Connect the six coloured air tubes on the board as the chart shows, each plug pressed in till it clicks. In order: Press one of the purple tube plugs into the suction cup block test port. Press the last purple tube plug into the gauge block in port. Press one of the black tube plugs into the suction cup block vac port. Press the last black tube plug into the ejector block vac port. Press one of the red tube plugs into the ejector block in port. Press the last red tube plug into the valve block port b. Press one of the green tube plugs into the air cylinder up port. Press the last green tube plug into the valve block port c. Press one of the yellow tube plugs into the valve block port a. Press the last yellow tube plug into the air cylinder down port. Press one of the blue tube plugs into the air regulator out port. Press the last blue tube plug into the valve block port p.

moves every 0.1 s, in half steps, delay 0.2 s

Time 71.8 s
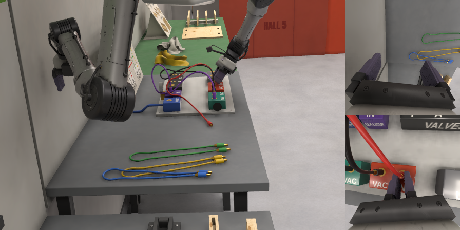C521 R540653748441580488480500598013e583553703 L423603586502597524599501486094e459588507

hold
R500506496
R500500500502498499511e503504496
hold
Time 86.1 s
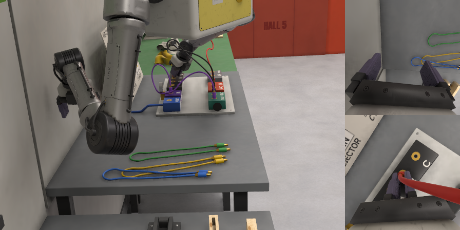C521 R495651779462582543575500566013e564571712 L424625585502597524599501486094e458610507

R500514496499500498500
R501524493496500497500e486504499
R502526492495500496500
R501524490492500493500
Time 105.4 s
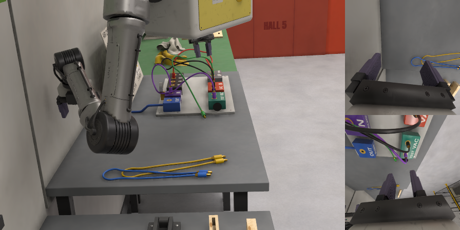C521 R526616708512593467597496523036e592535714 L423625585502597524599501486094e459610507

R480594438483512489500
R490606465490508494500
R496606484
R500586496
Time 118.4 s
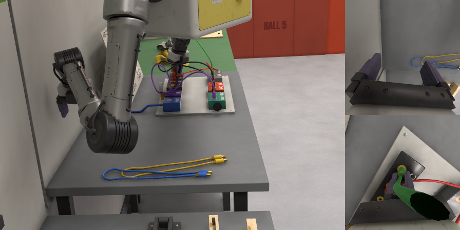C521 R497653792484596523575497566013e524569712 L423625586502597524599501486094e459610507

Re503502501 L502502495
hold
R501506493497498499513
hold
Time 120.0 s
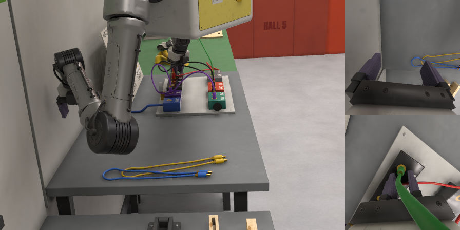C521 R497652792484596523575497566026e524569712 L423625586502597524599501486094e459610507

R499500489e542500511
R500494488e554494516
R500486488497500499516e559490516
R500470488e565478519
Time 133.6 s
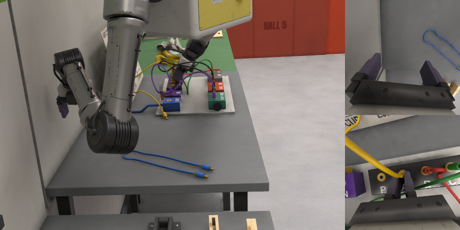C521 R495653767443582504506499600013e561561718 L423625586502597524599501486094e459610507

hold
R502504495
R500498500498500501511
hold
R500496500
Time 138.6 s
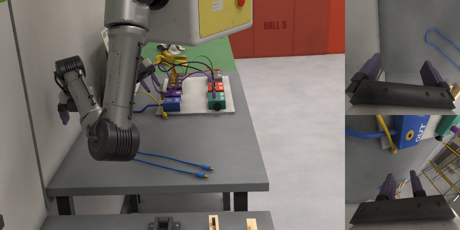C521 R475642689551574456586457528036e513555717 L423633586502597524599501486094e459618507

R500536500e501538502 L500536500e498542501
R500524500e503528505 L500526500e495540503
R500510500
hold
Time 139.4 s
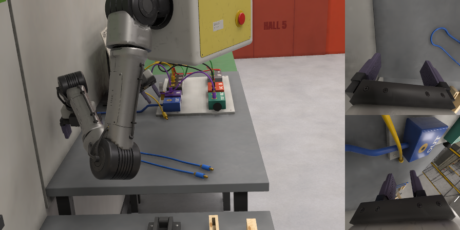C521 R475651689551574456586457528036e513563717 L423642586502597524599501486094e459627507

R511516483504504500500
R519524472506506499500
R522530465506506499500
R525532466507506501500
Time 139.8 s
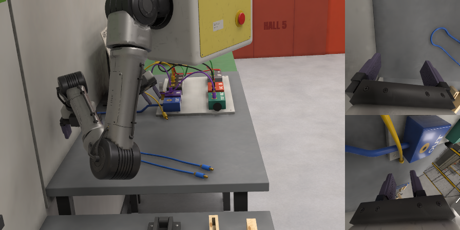C521 R476653686551575457586456526036e514565717 L423643586502597524599501486094e458627507

R522532470507506501500
R516526484504506500500
R511522499
R509518509
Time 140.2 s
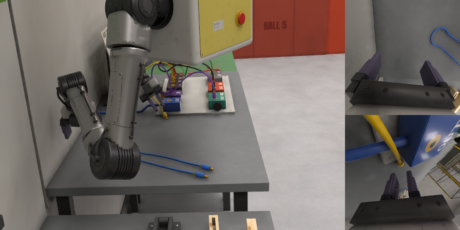C521 R481659680549577459587455520022e515567717 L423643585502597524599501486094e458627507

R507518510
R505514509
R504510507
R502506504
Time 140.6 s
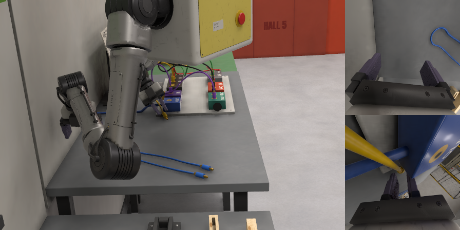C521 R483663681549577458587455518022e516570717 L423643586502597524599501486094e458627507

hold
hold
hold
R498500501500500500478
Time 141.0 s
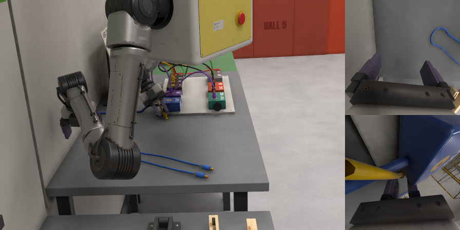C521 R483664682549577458587455519022e516570717 L423643586502597524599501486094e458627507

hold
hold
hold
hold
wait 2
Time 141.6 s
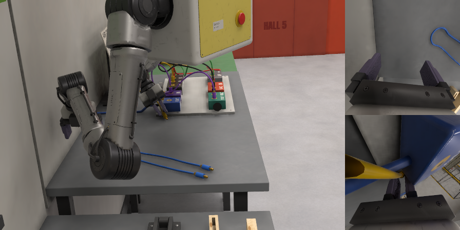C521 R483664682549577458587455519013e516570716 L423643586502597524599501486094e459627507

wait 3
R500484500501498502500
R501464502502498504500e505466513
R502434508506494506500
R506412515510490510500
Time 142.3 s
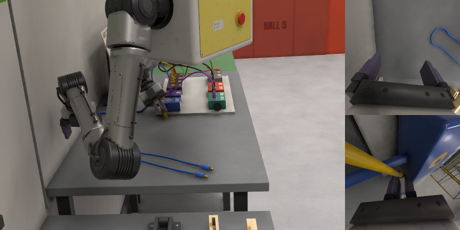C521 R483661682548578459588456519013e517567718 L423643585502597524599501486094e458627507

R512394526513486516500e564430534
R517388536515484519500e581434531
R526390552518482520500e585426527
R532398562518482520500e586422519
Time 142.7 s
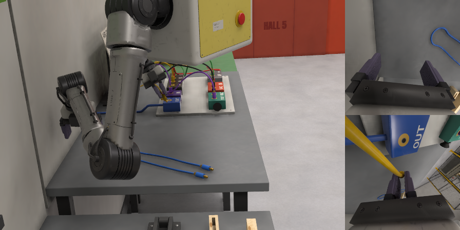C521 R485641687542586471590464523013e528553724 L423642586502597524599501486094e459627507

R539410576518482520500
R545420587518480520500
R550434596519480522500
R553442601519480522500
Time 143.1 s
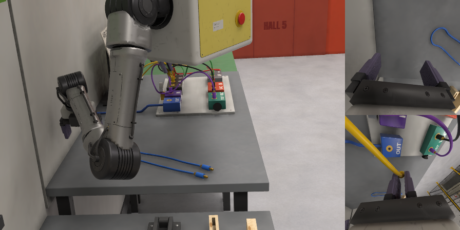C521 R492623700533593485591473530013e542542727 L423642586502597524599501486094e459627507

R556454606519482522500
R557462608519482522500
R559474612519480522500e605506468
R560480613519480522500e595510464
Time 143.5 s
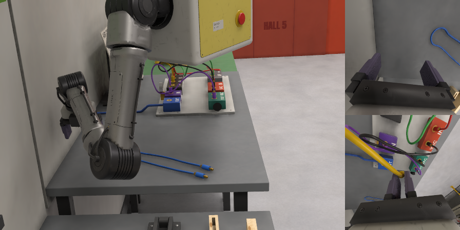C521 R503612721518598501590483540013e567537724 L423643586502597524599501486094e459627507

R560488613519482522500
R560496613520482523500
R558504614521482523500
R558512614520482521500
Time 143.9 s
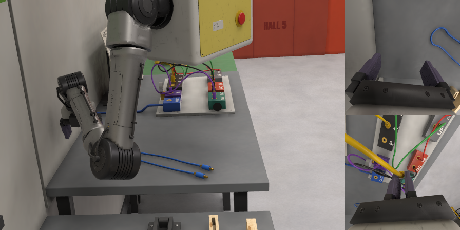C521 R515608744502599515586491551013e588539717 L423643586502597524599501486094e459627507

R558518614519480522500
R559526612520480523500
R557538608520482523500
R552548604520482523500
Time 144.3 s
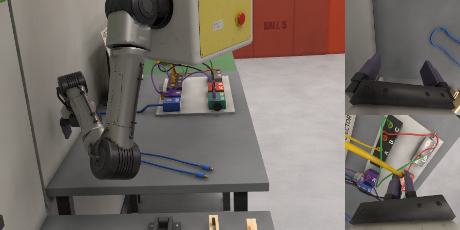C521 R527611767484595527579496561013e599543711 L423643586502597524599501486094e459627507

R542554589518484520500
R536558574514486517500
R528564560513488516500
R521572548511492512500
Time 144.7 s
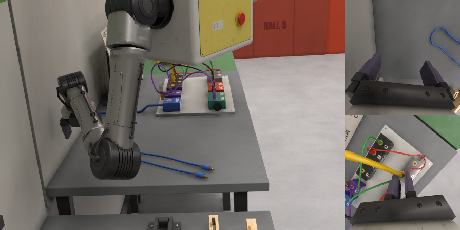C521 R537621786466587535571500571013e598544711 L423643586502597524599501486094e459627507

R517578536508494507500
R512582526505496504500e454552516
R506582515e462566509
R503566505501500502500
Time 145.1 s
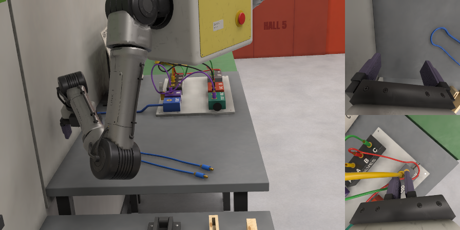C521 R542635796457582538566500575013e589548717 L423643586502597524599501486094e459627507

R498542501
R498520501
hold
hold
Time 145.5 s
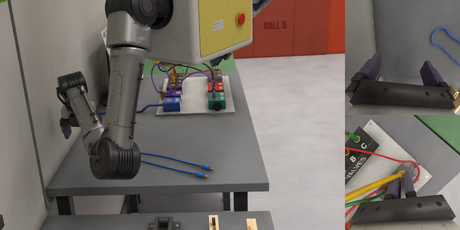C521 R543646797456581538566500575013e583559718 L423643585502597524599501486094e459627507

R499502498
hold
hold
R497502499
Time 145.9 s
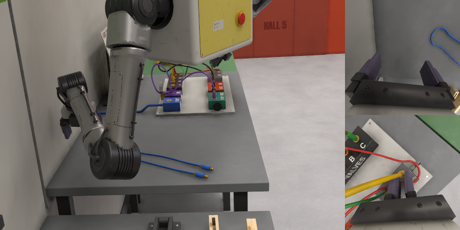C521 R543647797456581538566500575013e583559718 L423643586502597524599501486094e459627507

hold
hold
hold
hold
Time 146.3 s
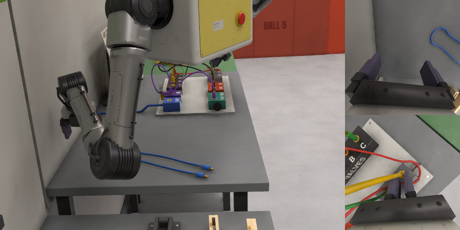C521 R542647797456581538566500575013e582559718 L423643585502597524599501486094e459627507

hold
hold
hold
hold
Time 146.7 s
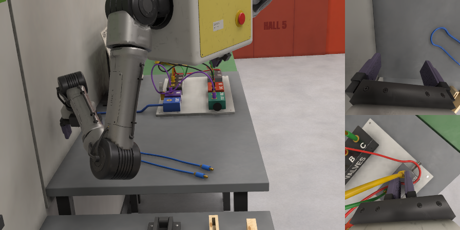C521 R542647797456581538566500575013e582559718 L423643586502597524599501486094e459627507

hold
hold
hold
hold
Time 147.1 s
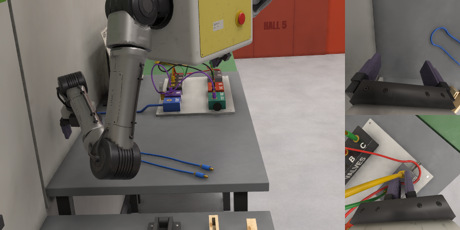C521 R542647797456581538566500575013e582559718 L423643586502597524599501486094e459627507

hold
hold
hold
hold
hold
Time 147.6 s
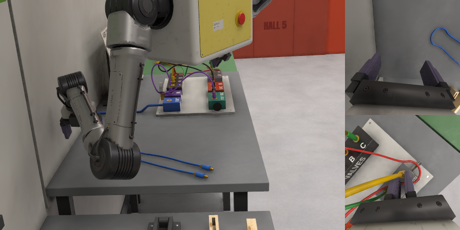C521 R542647797456581538566500575013e582559718 L423643586502597524599501486094e459627507

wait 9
R500504500501500502500
R502508499
R502512499501502502500
R500512500e502516495
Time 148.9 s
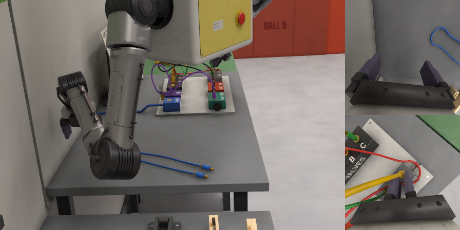C521 R542647797456581539566500575013e582559718 L423643586502597524599501486094e459627507

R500514500
R502512499499500498500
R500506500493500492500
R502504499484498484500
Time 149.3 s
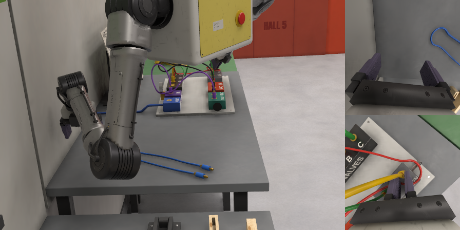C521 R542650797456581539566500575013e582562717 L423642586502597524599501486094e459627507

R502502499478500476500
R503502496478500473500
R503500496485500481500
R504502495492500489500
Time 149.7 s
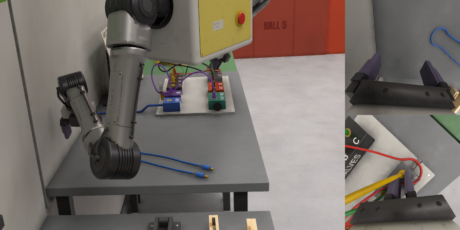C521 R542650797463588531566501575013e578562719 L423643586502597524599501486094e459627507

hold
R504502495
hold
hold
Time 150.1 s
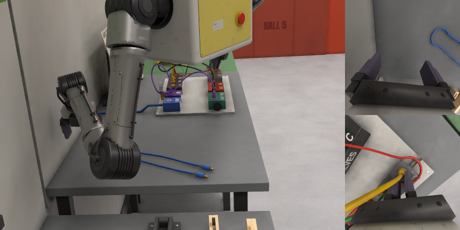C521 R542650797472593525566500575013e574561720 L423643586502597524599501486094e459627507

R502512492496500497500
R501522490494498497500
R500524488494498497500
R497520490493498495500
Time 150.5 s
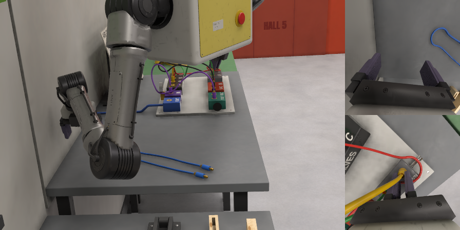C521 R542650797472593525566499575013e574561720 L423642586502597524599501486094e459627507

R495520491491498491500
R495520491491498491500
R499522489500500500500
R500522487507500508500
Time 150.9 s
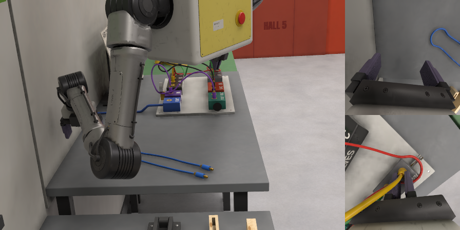C521 R543651796474594522566501575013e572562721 L424643586502597524599501486094e459627507

R500522488
R498518492497500499500
hold
hold
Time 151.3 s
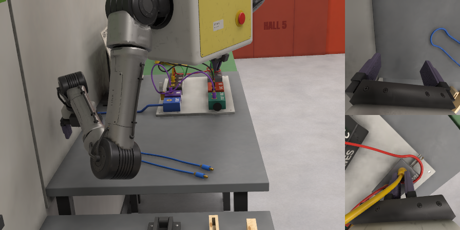C521 R543653796472593525566500575013e574562720 L424643586502597524599501486094e459627507

hold
R498514492498498496500
R497510495499498498500
R499504498500500500500
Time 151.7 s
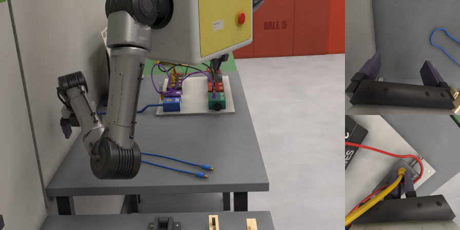C521 R543652796472593524566501575013e573563720 L423643586502597524599501486094e459627507

R500502500501502502511
hold
hold
R498500501
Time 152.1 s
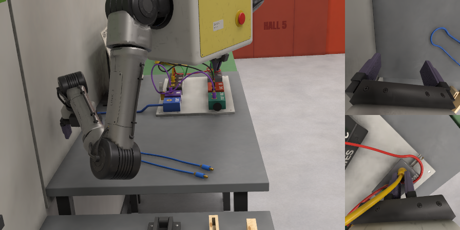C521 R543652796472593524566500575013e573563720 L423643586502597524599501486094e459627507

hold
hold
R502496499
R504488498
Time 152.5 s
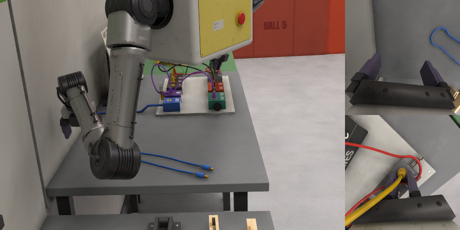C521 R543653796472593524566500575024e573563720 L423642586502597524599501486094e459627507

R505474497500500500518
R506456494
R510436493
R511416492
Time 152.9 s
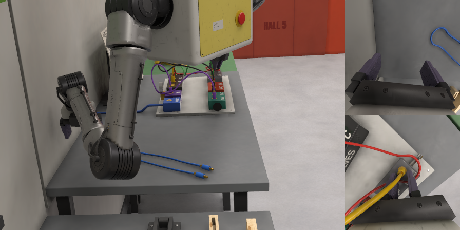C521 R543649796472593524566500575024e577558720 L423642585502597524599501486094e459627507

R509404491
R507400492
R506414494
R506438494
